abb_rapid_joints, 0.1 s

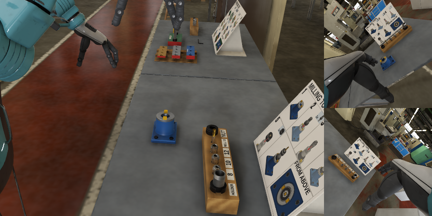R joints 126 2 -43 43 48 -113 29, 564 -104 529, 0 0 -100, 100 0 0, 96, tips 15 -12 123, 21 106 124, 4 106 125. L joints 132 81 -94 137 85 -86 56, 389 305 280, 0 0 -100, -100 0 0, 96, tips 15 12 123, 21 -106 124, 4 -106 125. Torso joints 306. Base. Camera 579 -761 691, 3 88 -48, 100 -2 3
T_ROB_R: MoveAbsJ [125.9,1.6,-43.3,43.1,47.6,-112.6,29.1], vmax, fine, tool0;
T_ROB_R: g_MoveTo 96.0;
T_ROB_R: Set_thumb [15.0,-12.0,123.1];
T_ROB_R: Set_index [21.2,105.6,124.3];
T_ROB_R: Set_middle [4.0,106.3,125.3];
T_ROB_L: MoveAbsJ [131.8,81.2,-94.1,136.9,85.0,-85.8,56.0], vmax, fine, tool0;
T_ROB_L: g_MoveTo 96.0;
T_ROB_L: Set_thumb [15.2,12.0,123.1];
T_ROB_L: Set_index [21.2,-105.7,124.2];
T_ROB_L: Set_middle [4.1,-106.2,125.3];
Set_torso [306.0];
Set_base [0.0,0.0,0.0];

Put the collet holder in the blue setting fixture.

T_ROB_R: MoveAbsJ [125.9,1.6,-43.3,42.8,47.6,-112.4,28.8], vmax, fine, tool0;
T_ROB_L: MoveAbsJ [131.8,80.8,-94.2,136.8,84.9,-85.8,56.1], vmax, fine, tool0;
Set_base [1.7,-1.5,0.0];
